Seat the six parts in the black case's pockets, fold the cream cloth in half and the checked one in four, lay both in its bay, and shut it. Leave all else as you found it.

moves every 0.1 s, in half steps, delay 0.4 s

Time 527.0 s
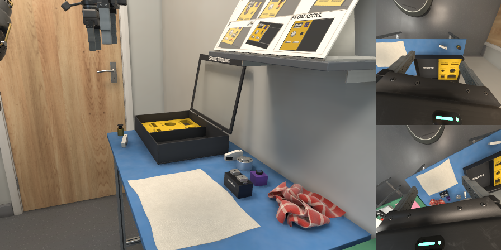C517 R453504424500600500485500599110e420431363 L416511508500600500484500599110e353434517

hold
B501500505
B504500517
L500500500 B508500533
L498502504 B512500548
R500502506 B515501559
B516501568
L498500501 B517501570
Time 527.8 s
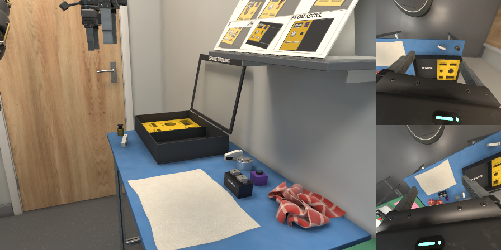C517 R453504427500600500481500598110e421431365 L413510509500600500481500598110e351434517

R497498499 L496498498 B517501569
B516501565
B513501556
B510501541
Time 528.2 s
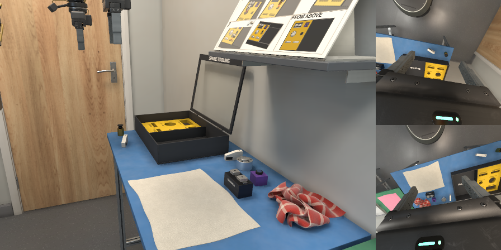C517 R451504445500600500466500594110e429432379 L398511520500600500466500594110e334434518

L502498499 B507500526
R502498495 L503498497 B504500511
L505498496 B510500501
B524500498
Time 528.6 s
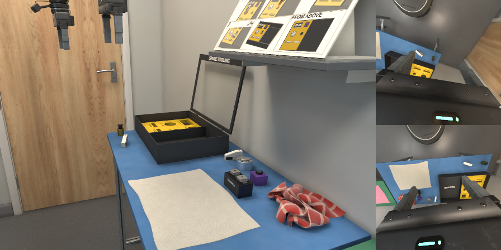C517 R443504468500600500448500585110e435432397 L376511530500600500447500585110e316434515

R507502502 B540500499
B550500499
B555500499
B553500499
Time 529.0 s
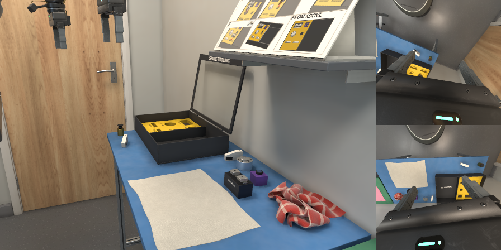C517 R443503471501600500445500584110e437431402 L374510532501600500445500583110e313434514

B545500500
B533500500
B518500500
hold
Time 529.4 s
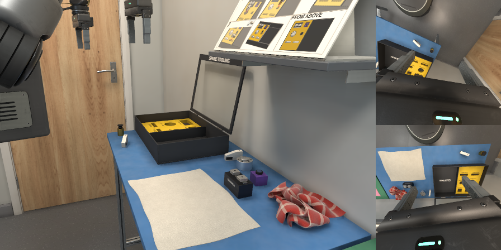C517 R463504484500600500445500584110e454431413 L395511545500600500445500584110e330434525

hold
hold
hold
hold
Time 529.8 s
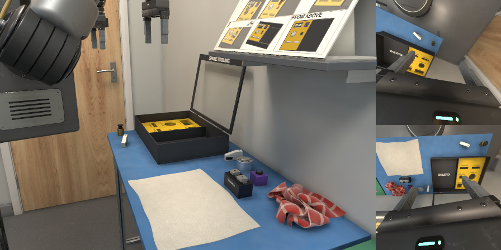C517 R473504490500600500445500584110e466431421 L405511552500600500445500584110e342434533

hold
hold
hold
hold
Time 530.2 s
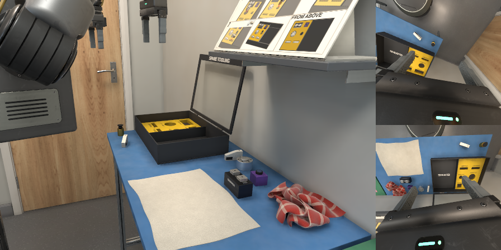C517 R472504490500600500445500584110e466431421 L403511551500600500445500584110e342434533

hold
hold
R502506499 L502506499
R500518500e500518500 L500518500e500518500
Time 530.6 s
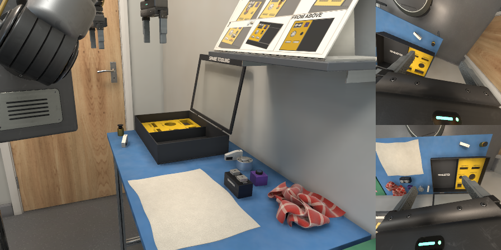C517 R472504490500600500445500584110e466431421 L403511551500600500445500584110e342434533

R499536498e500536500 L499536498e500536500
R500552500e503550501 L500550500e499550503
R500556500e506550500 L500556500e499550504
R500552500e503548501 L500552500e499548503
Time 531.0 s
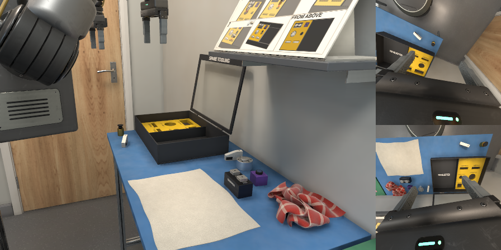C517 R472505490500600500445500584110e466432421 L404511551500600500445500584110e342434533

R500546500e500546500 L500546500e500546500
R499544498e500546500 L500544500e500546500
R499544498e500546500 L499544498e500546500
R500540500e497544499 L500542500e499544498
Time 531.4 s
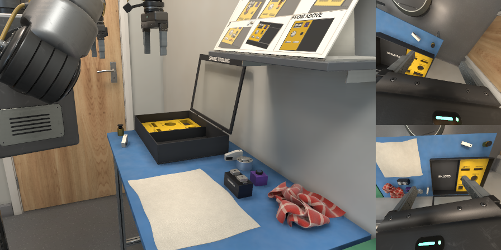C517 R472515490500600500445500584110e467440421 L404522551500600500445500584110e342442534

R502532499e491542499 L500532500e500540494
R500518500e493526498 L500516500e502524493
hold
hold
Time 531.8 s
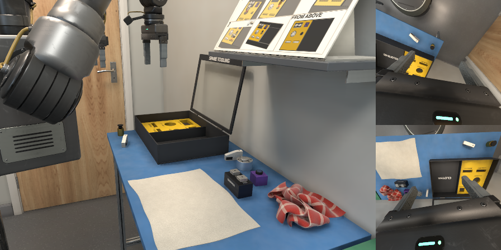C517 R472524490500600500445500584110e467449421 L403531551500600500445500584110e342452534

hold
hold
E499501
E484508
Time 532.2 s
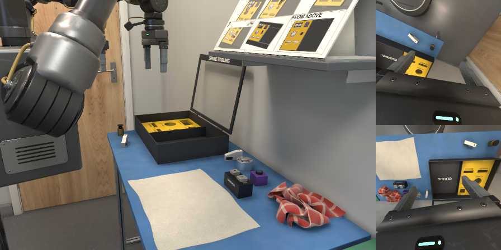C517 R472527490500600500445500584110e466455421 L404533551500600500445500584110e342457533

E455521
E421537
E396549
E387554
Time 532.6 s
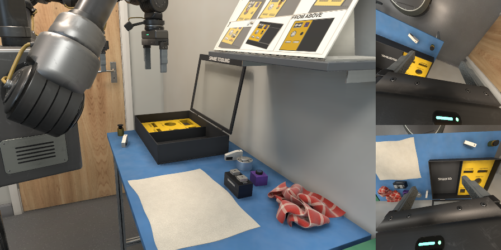C517 R472527490500600500445500584110e466454421 L404534551500600500445500584110e342457533

E398549
E427535
hold
hold
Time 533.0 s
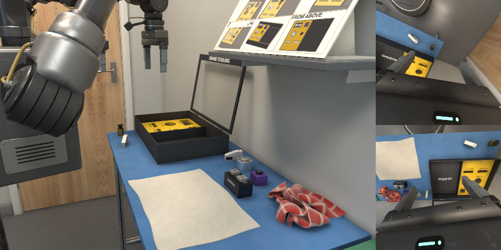C517 R472527490500600500445500584110e466454421 L403534551500600500445500584110e342457533

hold
hold
hold
hold
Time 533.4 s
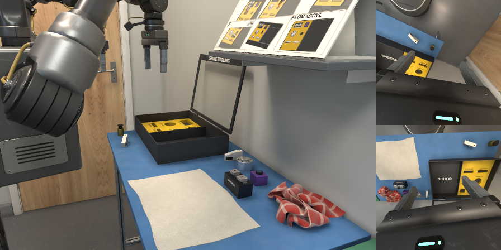C517 R472527490500600500445500584110e466454421 L403534551500600500445500584110e342457533

R502500497
R508504484
R518510466500502500500e522484467
R530516443500510500500
R541520424499526502500
R549526408499552504500
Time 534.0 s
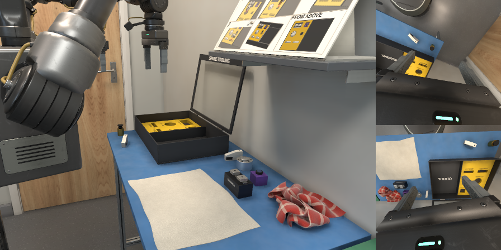C517 R472527490500600500445500584110e466454421 L403534551500600500445500584110e342457533

R553528401497576508500
R552528403499590509500
R548526409499594509460
R543526416500596507460
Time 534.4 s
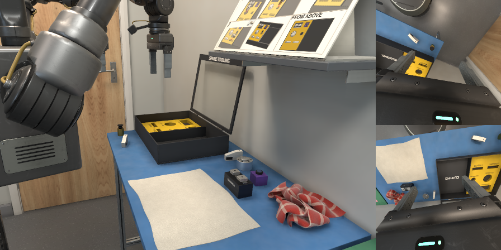C517 R478530478499600500456500590110e474452412 L403534551500600500445500584110e342457533

R542524422500596507460
R542524425502596508460
R542522425504596508473e552530403
R542522425506596506500
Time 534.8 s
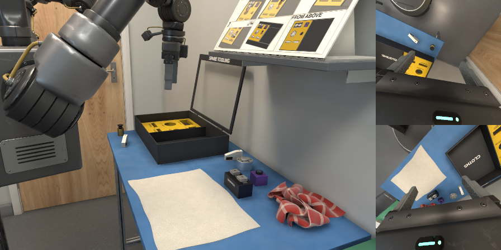C517 R488536459494600502515499599109e494455395 L404534551500600500445500584110e342457533

R540520428507596504500
R541522427507598504500
R543522428506596502500
R547522425506596502500e509526413
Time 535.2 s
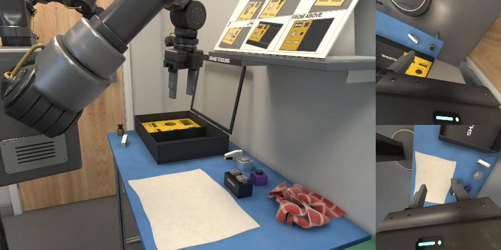C517 R497541444492599509573500569060e507462377 L404534551500600500445500584110e342457533

R548522424507594500500e501522415
R549524418508596498500e498526415
R551526412507596497500e497528421
R557528403505596496500e494530422
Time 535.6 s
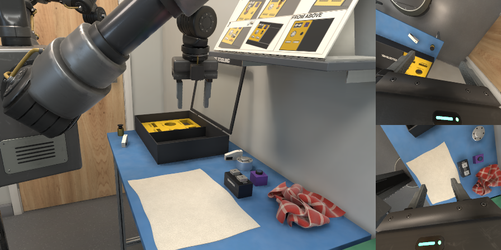C517 R505545429499599517600500510060e513468357 L404534551500600500445500584110e342457533

R558530397505590496500e491532422
R548532398503566495500e482528421
R536534402502540497500e479534419
R521532418499518497500
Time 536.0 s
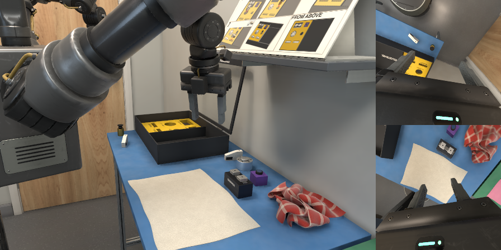C517 R515550413512597519584500446060e513474340 L403534551500600500445500584110e342457533

R510526437
R504514464
hold
R500500500
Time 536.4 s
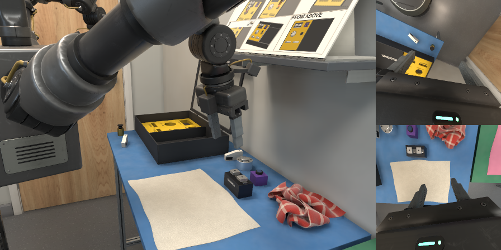C517 R524557393521597515556501417060e510480324 L403534551500600500445500584110e342457533

hold
hold
hold
hold
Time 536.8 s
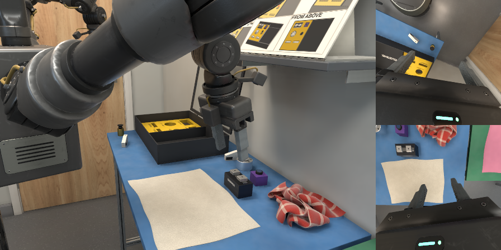C517 R525559386522597514555500417060e509486316 L404534551500600500445500584110e342457533

L497498501501500498500
L494494501499500497500
L491492499499498494500
L488490500499498494500
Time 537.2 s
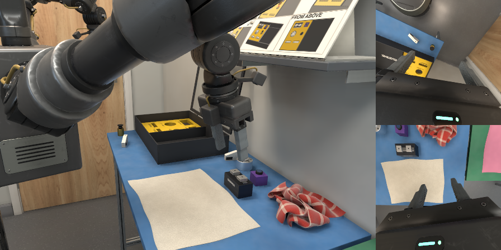C517 R525560387522597514555500417060e509486317 L404534551500600500445500584110e342457533

L486490500500498493500
L486488500501498491500
L486488500501498491500e462510489
L482486498500500488500e459510485
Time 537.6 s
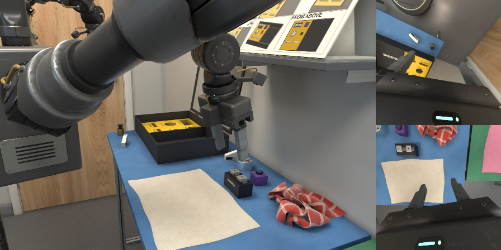C517 R525560387522597514555500417060e509486317 L402533551503600500444502583110e340457533

L481486497499500487500
L479486496499500487500
L479486496500500486500
L479486496499500483500
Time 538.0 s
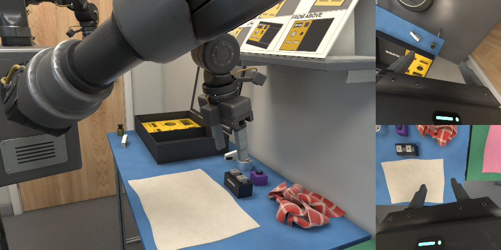C517 R525560387522597514555500417060e509486317 L400531551508600500444504583110e333460532

L480486494499500483500e444534490
L478488493499502483500e447536489
L481488490498504482500e448542492
L483490489499504480500e447552496
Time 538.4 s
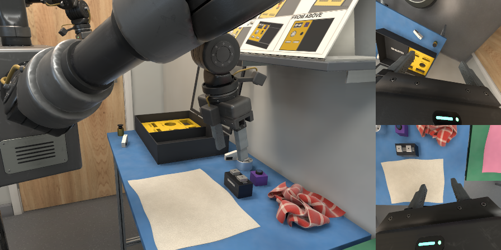C517 R525559387522597514555500417060e509486317 L395527550519598500445511583110e323464530

L485492490499504480500e449554498
L486492488500506478500e452560500
L491492485498510477500e456564502
L494492484501510477500e462568506
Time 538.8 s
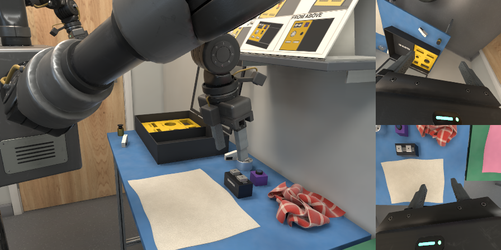C517 R525560387522597514555500417060e509486317 L392525549529596499447517583110e312472529

L497492483501512477500
L500492481501514477500
L504492479503516478500
L507490478504516479500e487572523
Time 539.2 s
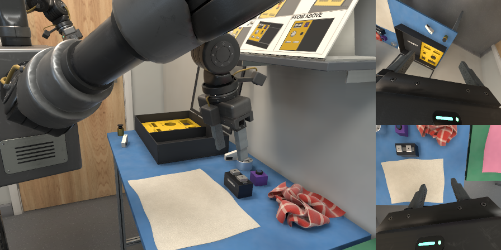C517 R524559387522597514555500417060e509486317 L389523546545589496456526586110e303484529

L510490478505518477500e498572528
L513488477505520477500e503568528
L514486476507522478500e508560527
L516482472512524479500e515556532
